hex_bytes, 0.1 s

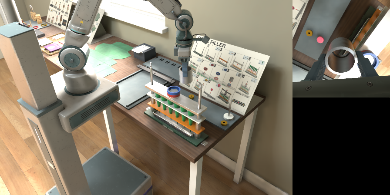R 134 568 989, 5 100 -1, -19 0 -98, 57. Base. Camera 832, -4 58 81, 100 7 0

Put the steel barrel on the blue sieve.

7788BB75D81282A801927800800800
